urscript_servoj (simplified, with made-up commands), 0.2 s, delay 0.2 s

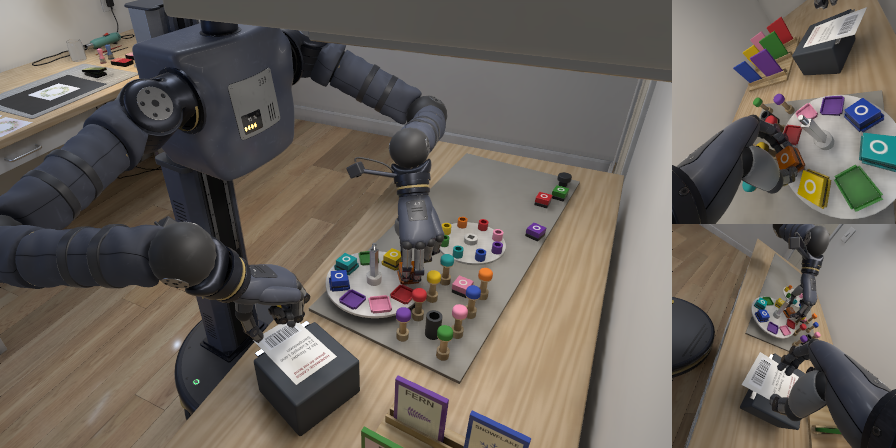R joints 39 77 -32 104 112 -78 -54, 444 -350 933, 0 0 -100, 28 96 0, 37, tips 15 21 124, 23 73 125, 6 73 125, -10 40 66, -21 39 59. L joints 61 20 -69 102 51 -71 24, 509 -51 857, 0 0 -100, -64 77 1, 25, tips 16 -27 124, 24 -66 125, 6 -66 125, -10 -42 56, -22 -42 51. Torso joints 630. Base. Camera 838 -716 1479, -49 66 -58, 82 57 -4
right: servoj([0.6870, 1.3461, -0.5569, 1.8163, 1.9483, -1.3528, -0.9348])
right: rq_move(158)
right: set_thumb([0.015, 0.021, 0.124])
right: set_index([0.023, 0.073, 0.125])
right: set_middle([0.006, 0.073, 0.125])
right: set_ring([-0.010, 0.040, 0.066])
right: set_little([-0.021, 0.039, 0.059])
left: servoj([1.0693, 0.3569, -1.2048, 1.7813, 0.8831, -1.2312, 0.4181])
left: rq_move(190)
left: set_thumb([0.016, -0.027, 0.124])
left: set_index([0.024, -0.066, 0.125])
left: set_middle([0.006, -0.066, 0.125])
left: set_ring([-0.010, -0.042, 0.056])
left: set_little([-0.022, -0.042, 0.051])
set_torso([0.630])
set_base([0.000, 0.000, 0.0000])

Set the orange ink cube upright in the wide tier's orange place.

right: servoj([0.6874, 1.3451, -0.5571, 1.8145, 1.9483, -1.3535, -0.9358])
right: rq_move(157)
right: set_index([0.024, 0.073, 0.125])
left: servoj([1.0582, 0.3580, -1.2097, 1.7792, 0.8728, -1.2211, 0.4177])
left: rq_move(229)
left: set_thumb([0.017, -0.046, 0.119])
left: set_index([0.023, -0.058, 0.123])
left: set_middle([0.006, -0.055, 0.121])
left: set_ring([-0.010, -0.042, 0.057])
left: set_little([-0.021, -0.042, 0.051])
set_base([0.000, 0.000, 0.0003])
